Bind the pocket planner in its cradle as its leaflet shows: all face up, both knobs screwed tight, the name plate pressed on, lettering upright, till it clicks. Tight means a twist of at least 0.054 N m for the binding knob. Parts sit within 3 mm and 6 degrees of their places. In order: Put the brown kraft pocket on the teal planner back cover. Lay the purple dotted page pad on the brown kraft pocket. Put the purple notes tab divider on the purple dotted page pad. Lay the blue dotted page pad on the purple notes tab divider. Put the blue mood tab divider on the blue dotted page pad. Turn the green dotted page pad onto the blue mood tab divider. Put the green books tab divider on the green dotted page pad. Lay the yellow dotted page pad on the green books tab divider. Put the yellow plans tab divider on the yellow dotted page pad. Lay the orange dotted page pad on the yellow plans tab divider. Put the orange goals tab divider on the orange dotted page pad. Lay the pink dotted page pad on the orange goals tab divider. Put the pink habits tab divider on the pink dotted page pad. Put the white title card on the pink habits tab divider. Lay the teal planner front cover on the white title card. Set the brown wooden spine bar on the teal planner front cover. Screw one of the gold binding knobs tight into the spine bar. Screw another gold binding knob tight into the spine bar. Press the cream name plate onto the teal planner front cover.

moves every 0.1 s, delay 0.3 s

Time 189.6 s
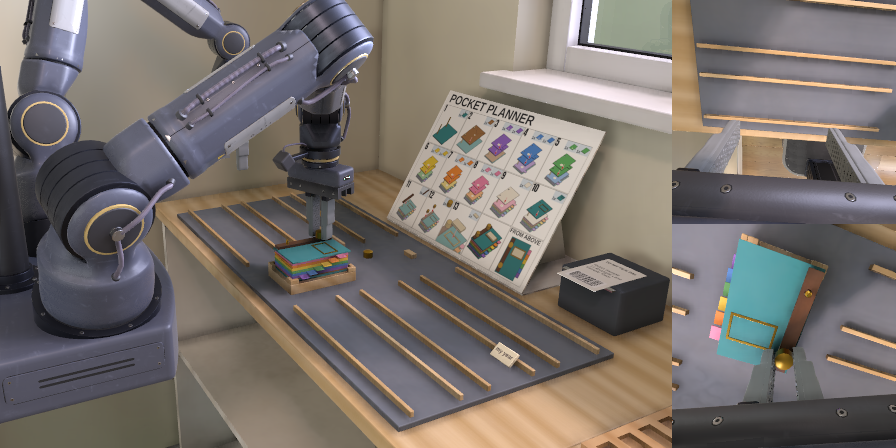C521 R489623558500600500425500566017e492530487 L445604604500600499549500413085e387497581

R499500499500556500500
R499500499500555500500
R499500499500556500500
R499500499500556500500
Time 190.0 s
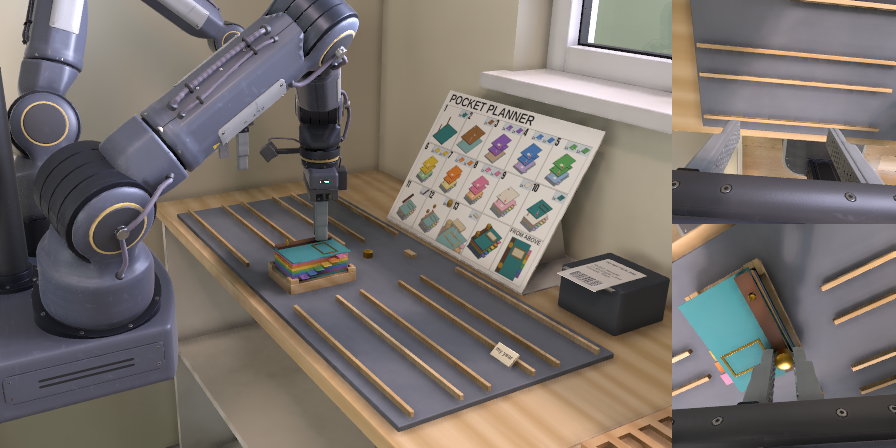C521 R489623557500600500495500600017e488525489 L445604604500600499549500413085e387497581

R499500499500555500500
R499500499500555500500
R500500500500555500500
R500500500500556500500
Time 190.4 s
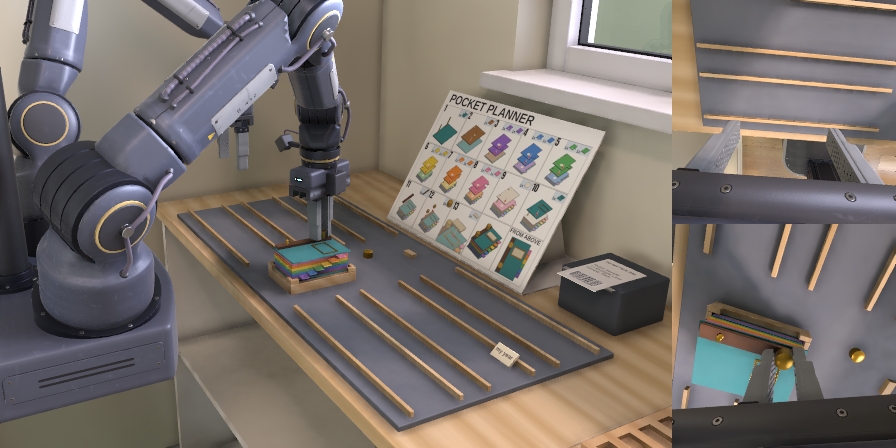C521 R489623557500600500568500574017e482521492 L445604604500600499549500413085e387497581

R500500500500555500500
R500500499500556500500
R500500499500556500500
R500500499500556499500
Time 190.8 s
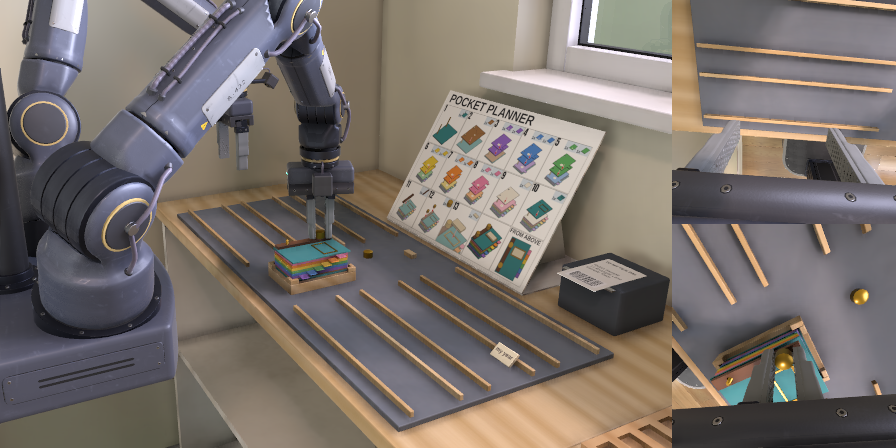C521 R489623557500600500600500504017e476517496 L445604604500600499549500413085e387497581

R500500499500555499500
R500500499500547500500
R500500499500540500500
R500500499500537500500
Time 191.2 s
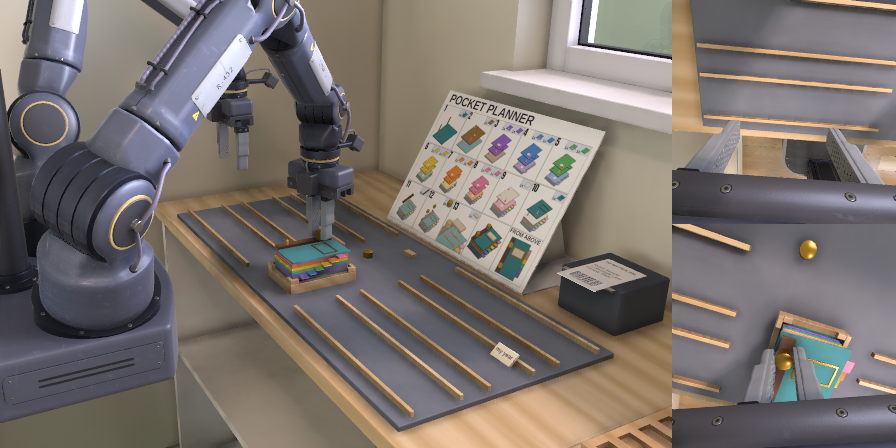C521 R489623557500600500572500431017e470515500 L445604604500600499549500413085e387497581

R499499499500536500500
R499499499500536500500
R499499499500535499500
R500499500500530499500
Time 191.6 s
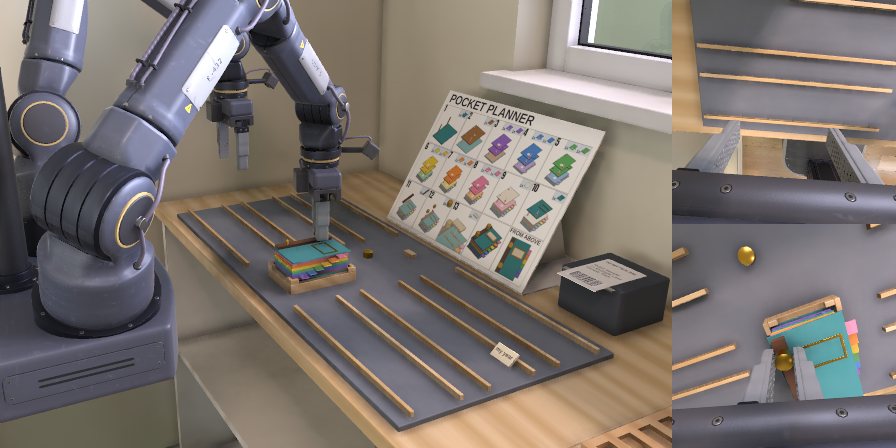C521 R489623557500600500519500402018e464514503 L445604604500600499549500413085e387497581

R500499500500523500500
R500499499500515500500
R500499499501510500500
R499499499501506500500
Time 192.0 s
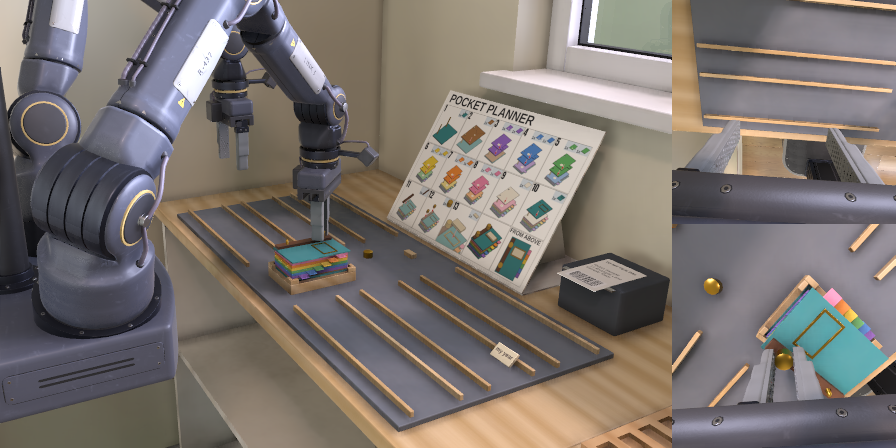C521 R489623557500600500470500404018e459513506 L445604604500600499549500413085e387497581

R499499500500504500500
R499499500500502500500
R499499499500501500500
R500499499
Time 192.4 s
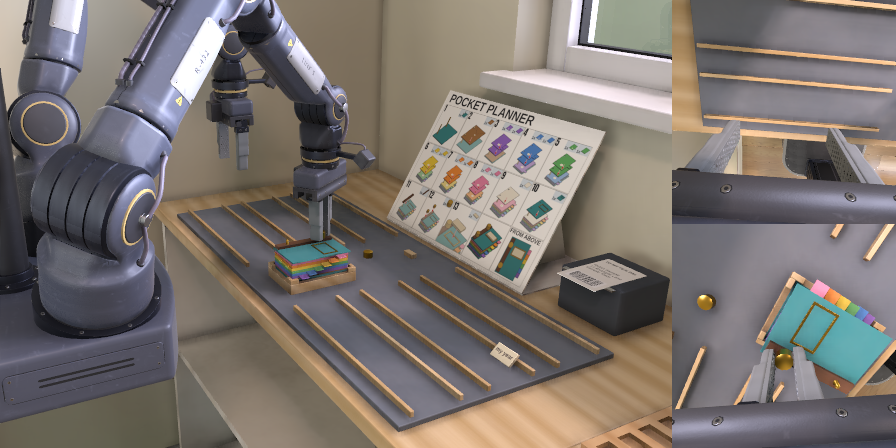C521 R489623557500600500455500411017e458513507 L445604604500600499549500413085e387497581

hold
R500499499500501500500
R500499499500505500500
R500499499500509500500
R499499499500514500500
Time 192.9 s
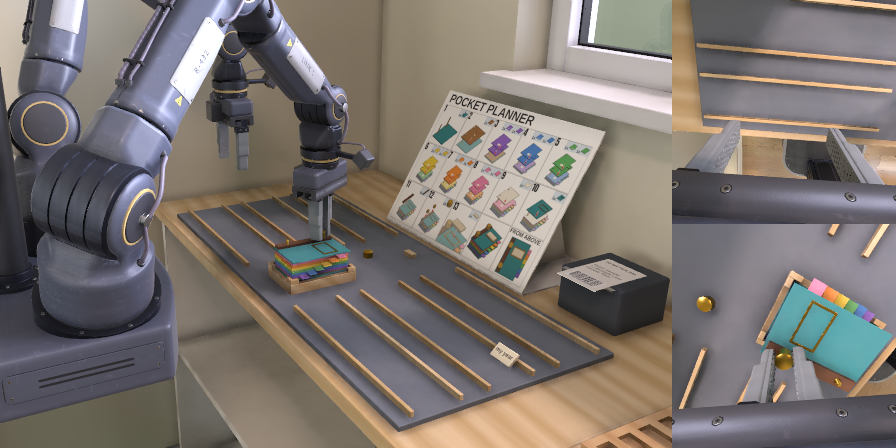C521 R489623558500600500453500412017e458513507 L445604604500600499549500413085e387497581

R499499499500517500500
R499499499500515500500
R500499499500510500500
R500499499500506500500
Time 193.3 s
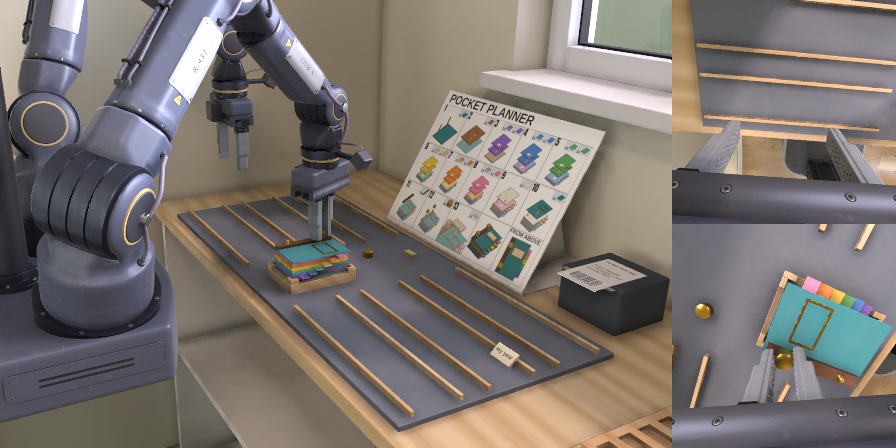C521 R489623557499600500443499418018e456513508 L445604604500600499549500413085e387497581

R500499499500504499500
hold
R499499499501501500500
hold
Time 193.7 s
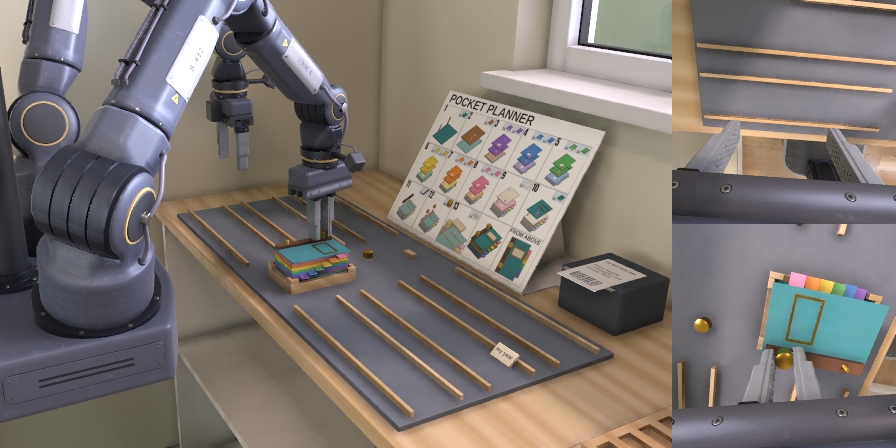C521 R489623558499600500431499428017e455513509 L445604604500600499549500413085e387497581

hold
R500499499500515500500
R500499499500530500500
R500499499500537500500
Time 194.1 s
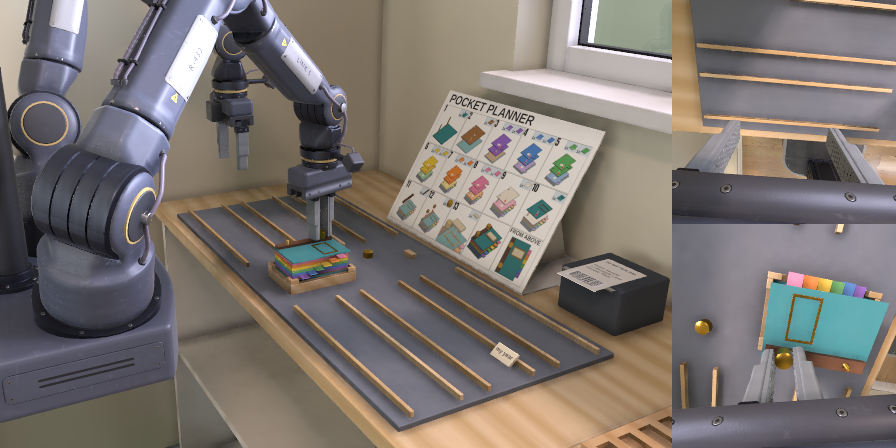C521 R489623558500600500429500429017e455513509 L445604604500600499549500413085e387497581

R500500499500536500500
R499500498500530500500
R499499499500523500500
R499499498500515500500
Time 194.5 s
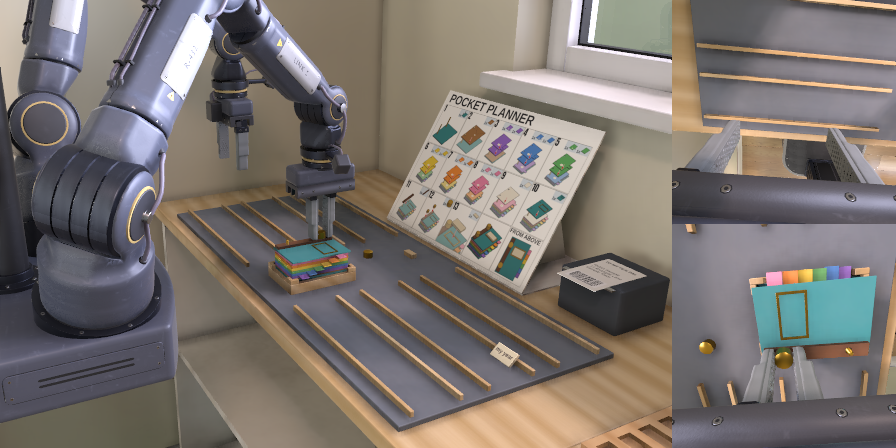C521 R489623558500600500410500457018e451514511 L445604604500600499549500413085e387497581

R499499499500510500500
R500500498500506500500
R500500498500504500500
hold
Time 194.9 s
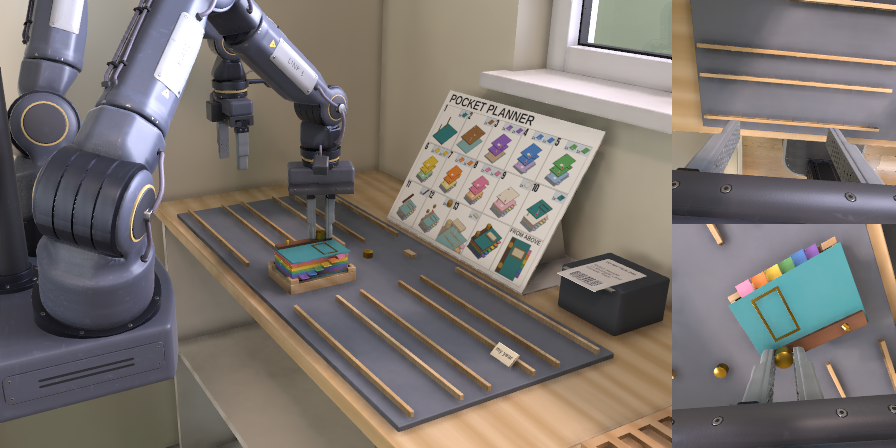C521 R489623558500600500401500488018e448514513 L445604604500600499549500413085e387497581

hold
R499499499500516500500
R499499499500533500500
R499499499500542500500e489505508
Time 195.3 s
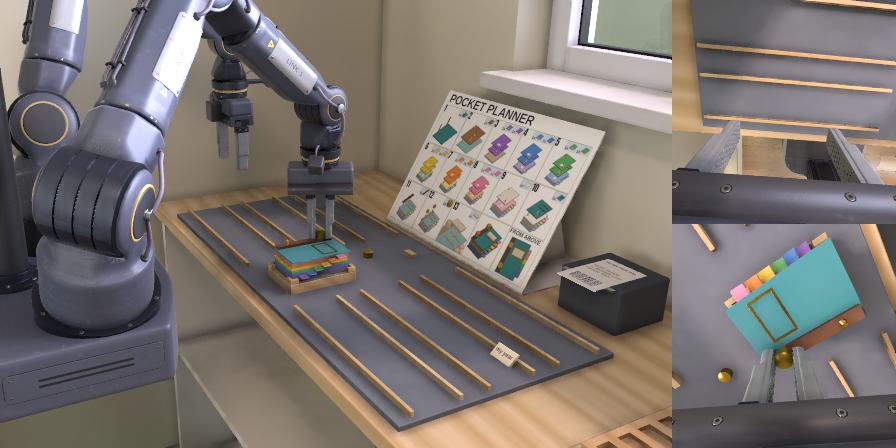C521 R489623558500600500400500497017e447514514 L445604604500600499549500413085e387497581

R500500499500539500514
R499500499500525500509
R499499499500509500500
R499499499500502500500
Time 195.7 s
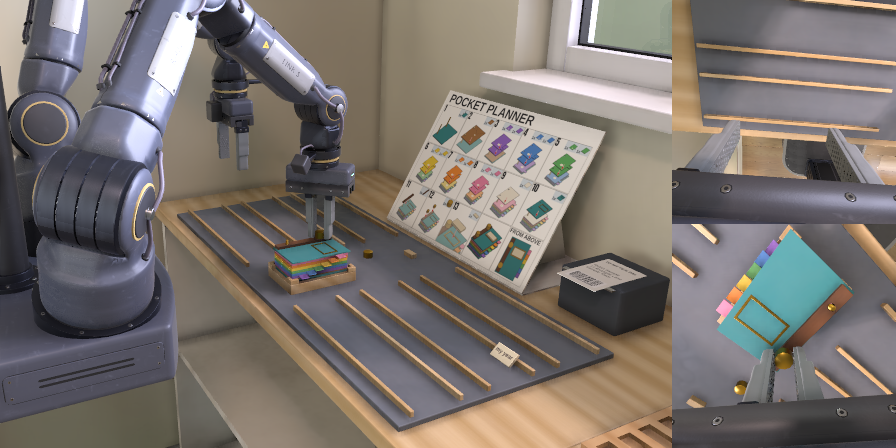C521 R489623558500600500403500525018e444515516 L445604604500600499549500413085e387497581

hold
hold
R500500499500496500500
R500500499500479500500
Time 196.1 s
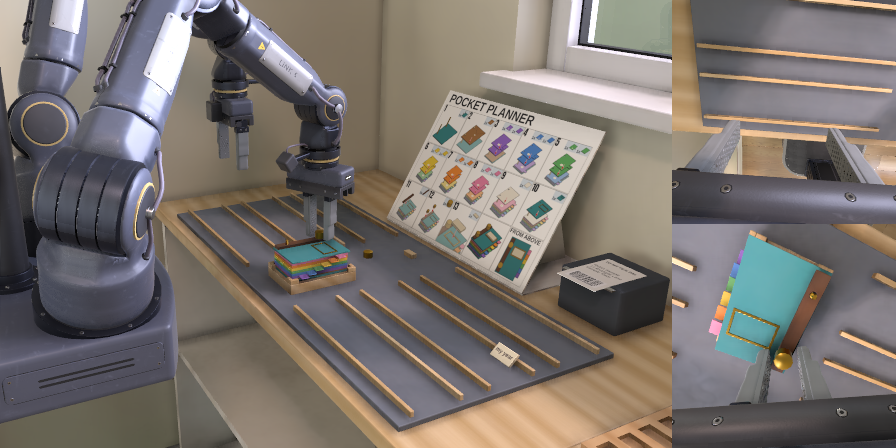C521 R489623558500600500415500553027e442516517 L445604604500600499549500413085e387497581

R500499499500461500500
R500499498500451500500
R500499499501448500500
R500499499501448500500
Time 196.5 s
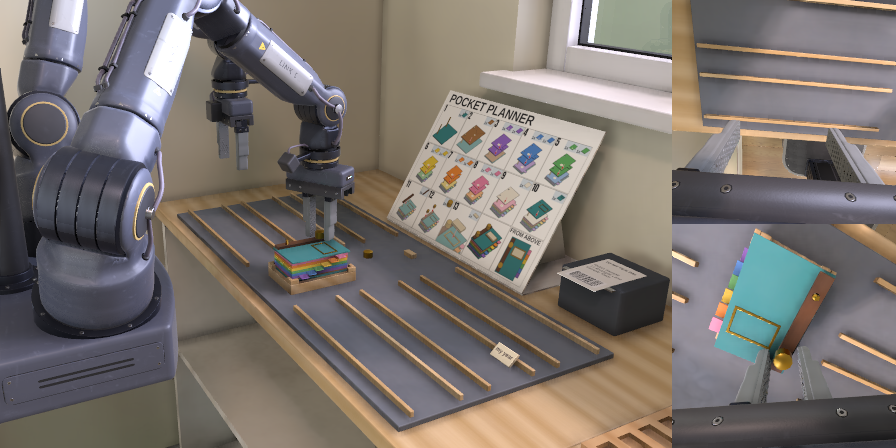C521 R489624558500600500410500543027e443516517 L445604604500600499549500413085e387497581

R500499499500448500500
R500499499500448500500
R500499499500448500500
R500499499500449500500
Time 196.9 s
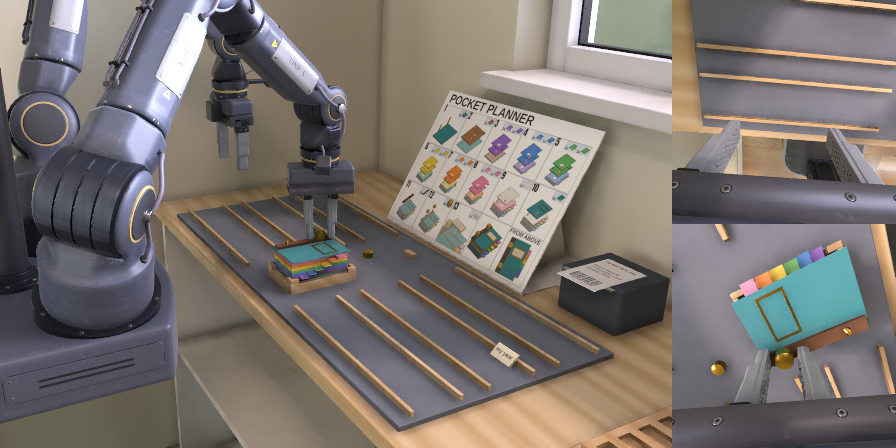C521 R489623558500600500404500473027e450514512 L445604604500600499549500413085e387497581

R499500499500449500500
R499499499500449500500
R499500498500448500500
R500499498500448501500
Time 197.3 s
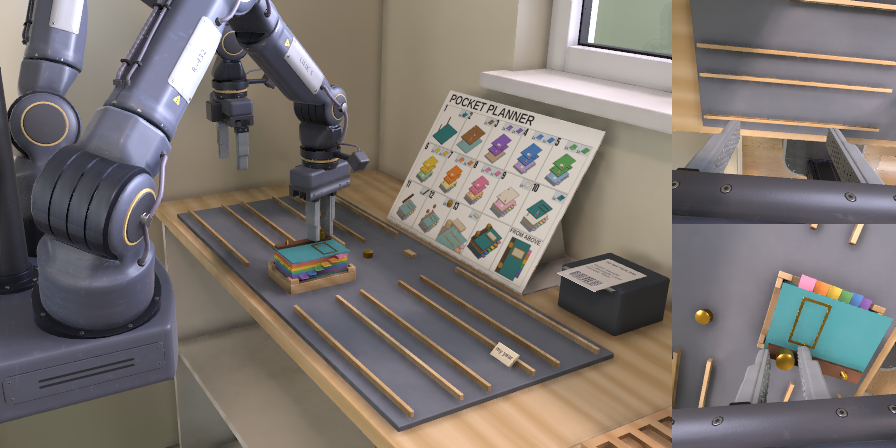C521 R489623558500600500447500415027e457513508 L445604604500600499549500413085e387497581

R500499499500449501500
R500499499500447500500
R499500499500448500500
R499500499500448500500
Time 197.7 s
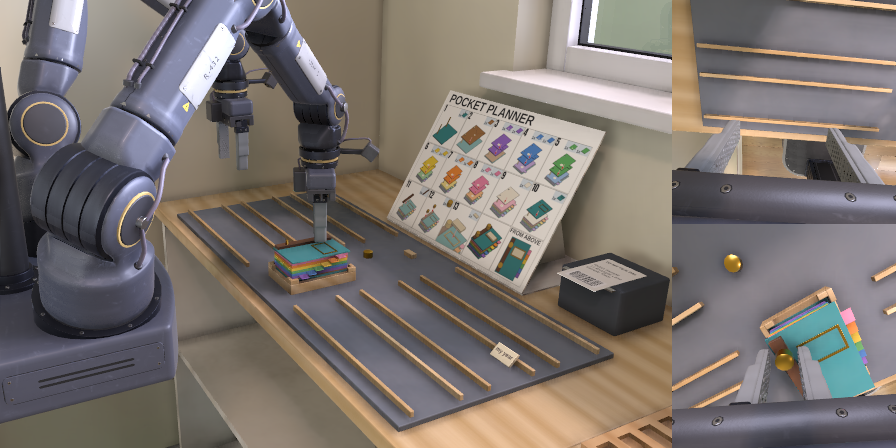C521 R489624557500600500508500400027e464514503 L445604604500600499549500413085e387497581

R500499499500453500500
R500499499500469500500
hold
R499500499500498500500
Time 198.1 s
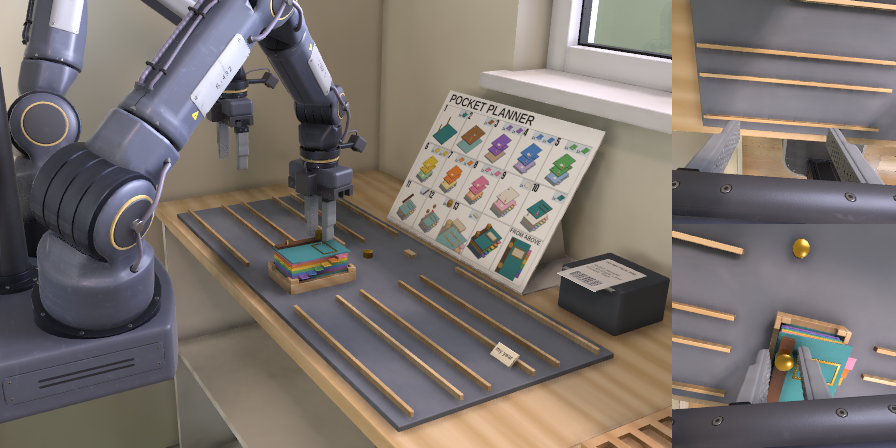C521 R489623558500600499580500440027e471515499 L445604604500600499549500413085e387497581

R499500499500500500483
hold
R500499499
hold
hold
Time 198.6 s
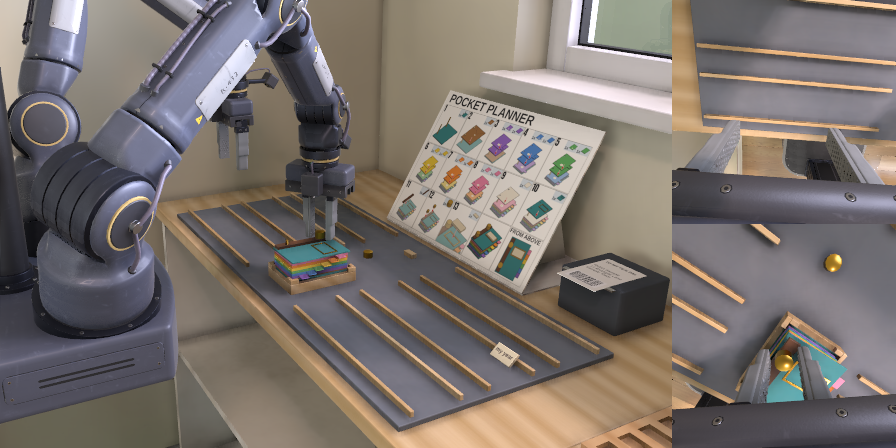C521 R489623558500600499593500464027e473516498 L445604604500600499549500413085e387497581

hold
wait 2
R500499499500516500500
R500499499500532500500
R499499499501538500500
